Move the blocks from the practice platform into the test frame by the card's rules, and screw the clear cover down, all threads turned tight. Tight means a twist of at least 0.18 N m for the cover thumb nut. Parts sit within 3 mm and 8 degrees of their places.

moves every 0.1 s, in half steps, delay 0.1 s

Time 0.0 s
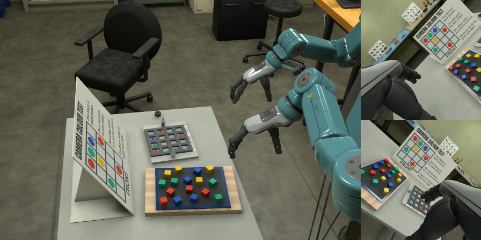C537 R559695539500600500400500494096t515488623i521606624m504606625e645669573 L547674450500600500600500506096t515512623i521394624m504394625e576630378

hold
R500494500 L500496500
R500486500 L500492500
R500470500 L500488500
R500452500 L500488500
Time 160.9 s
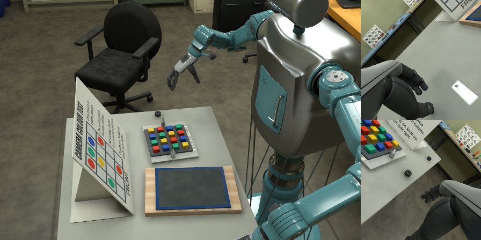C537 R506738629510599503405511471096t515488623i521606624m504606625e565717688 L535737402500600501600500508026t515474624i524433625m507432625e617676440

L507530468
L502526489
L500514500498500500500
hold
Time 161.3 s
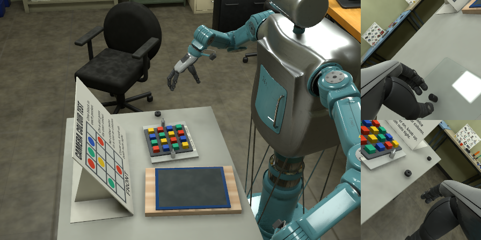C537 R506738629510599503405511471096t515488623i521606624m504606625e565717688 L535743398500600500600500508026t515474624i524433625m507432625e614678440

L500500500
hold
L498502500
L490512500
L482526499
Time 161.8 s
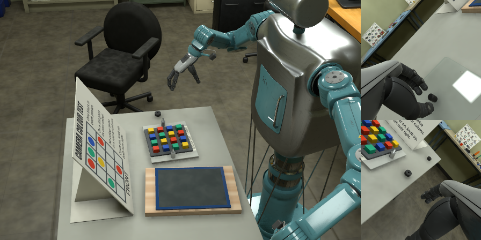C537 R506738629510599503405511471096t515488623i521606624m504606625e565717688 L535744398500600500600500508026t515474624i524433625m507432625e613679440

L484534499
L491536497
L498530498
L500524500
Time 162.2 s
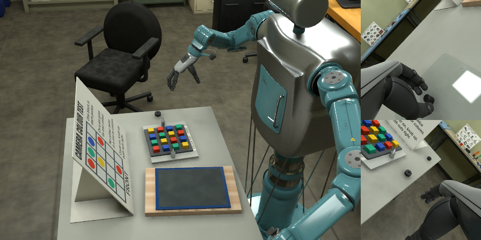C537 R506738629510599503405511471096t515488623i521606624m504606625e565717688 L532751398500600500600500508026t515474624i524433625m507432625e609682441

L500512500
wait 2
L500500500t500498500i500502500m500502500
Lt500496500i500504500m500504500
Lm500504500
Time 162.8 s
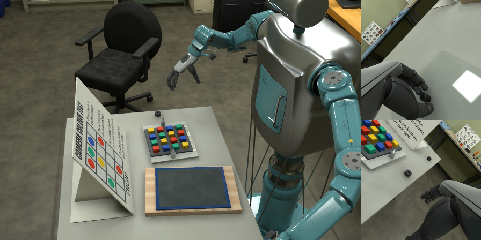C537 R506738629510599503405511471096t515488623i521606624m504606625e565717688 L532752398500600500600500508024t515473624i524434625m507433625e608683441

Lt500496500i500504500m500504500
Lt500497500i500504500m500504500
Lt500497500i500504500m500504500
Lt500497500i500504500m500505500
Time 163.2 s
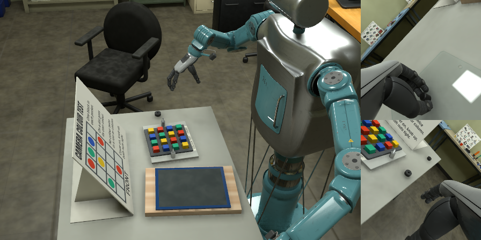C537 R506738629510599503405511471096t515488623i521606624m504606625e565717688 L532752398500600500600500508014t515468624i524440625m507439625e608683441

Lt500501500i500504500m500505500
Li500505500m500505500
Lt500497499i500501499m500500499
Lt501490498i499501499m500501499
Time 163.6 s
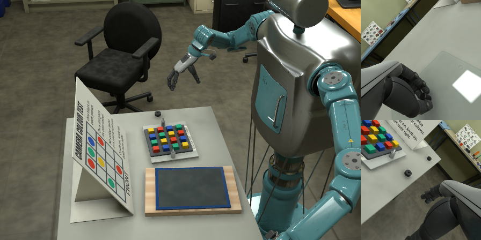C537 R506738629510599503405511471096t515488623i521606624m504606625e565717688 L532752398500600500600500508011t515469624i524444626m507444626e608683441

Lt501486496i499502498m499502498
Li499504499m499504498
Li499506498m500505498
hold
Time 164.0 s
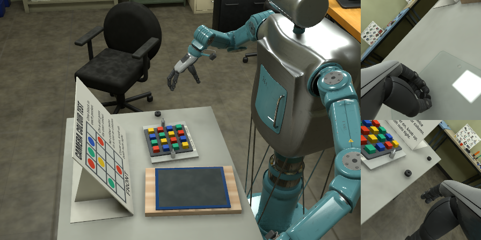C537 R506738629510599503405511471096t515488623i521606624m504606625e565717688 L532752398500600500600500508008t515465624i524442625m507442625e608683441

hold
Lt501490497
L500492500
L500482500
L500464500
L498450502
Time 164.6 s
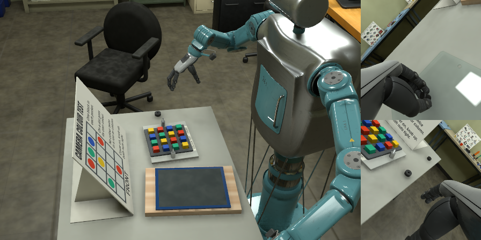C537 R506738629510599503405511471096t515488623i521606624m504606625e565717688 L532749398500600500600500508008t515465624i524442625m507442625e609682441

L498436511
L494436525
L487456551
L478482575
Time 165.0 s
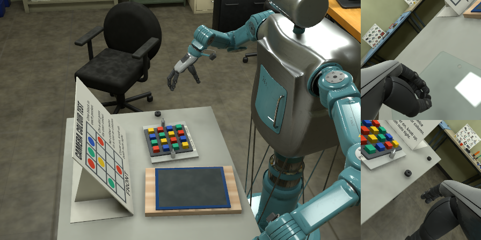C537 R506738629510599503405511471096t515488623i521606624m504606625e565717688 L531737403500600500600500508008t515465624i524442625m507442625e615677440

L477496587
L477500589
L477500589e506490499
L475498588
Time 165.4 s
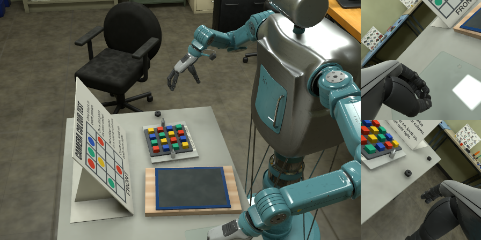C537 R506738629510599503405511471096t515488623i521606624m504606625e565717688 L526737422500600499600500508008t515465624i524442625m507442625e618675440

L475498588
L477500589502498500500
L477500589
L477498587
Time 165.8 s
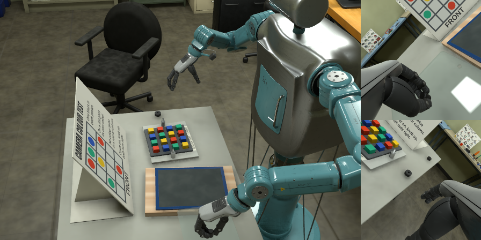C537 R506738629510599503405511471096t515488623i521606624m504606625e565717688 L521737441500600500600500509008t515465624i524442625m507442625e616675440

L477500587
L477500587
L475500590500498500500
L475498590e450508507
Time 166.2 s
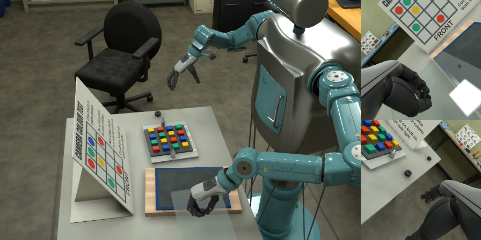C537 R506738629510599503405511471096t515488623i521606624m504606625e564717688 L516737459500600500600500510008t515465624i524442625m507442625e609677440

L477500587e447506509
L477498587e445508512
L477498587e442510514
L477500587502498500500e436512519
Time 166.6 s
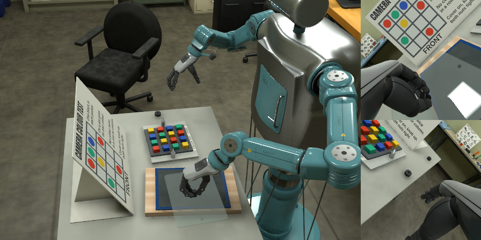C537 R506738629510599503405511471096t515488623i521606624m504606625e565717688 L511737478500600500599500510008t515465624i524442625m507442625e597679443

L477500587
L477500589
L477500587
L477498587
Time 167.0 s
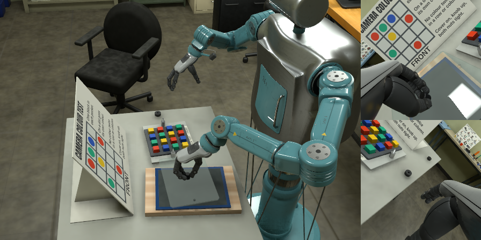C537 R506738629510599503405511471096t515488623i521606624m504606625e565717688 L506737497500600500599500511008t515465624i524442625m507442625e583682448

L477498587500498500500e428508543
L477500587m499506497e429506549
L477500587e432508554
L477498589e435510560
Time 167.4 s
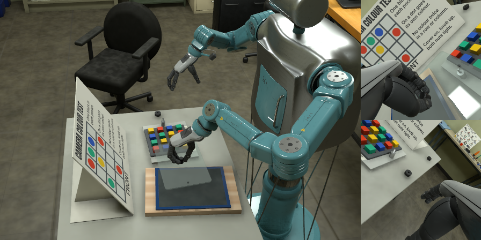C537 R506738629510599503405511471096t515488623i521606624m504606625e565716688 L500737515500600500599500512008t515465624i524442625m506443625e568684458

L477498589500498502500e438510564
L475498588e441508567
L477500587e445506570
L477500587500500500500
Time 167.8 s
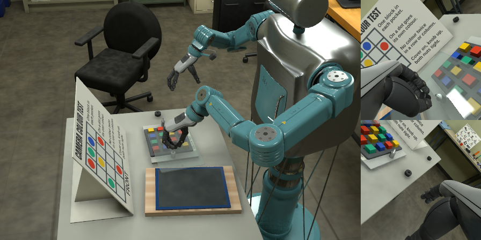C537 R506738629510599503405511471096t515488623i521606624m504606625e564717688 L495737534500600500599500513008t516465624i524442625m506443625e556686472

L478498583
L481498576
L485498564
L486500549
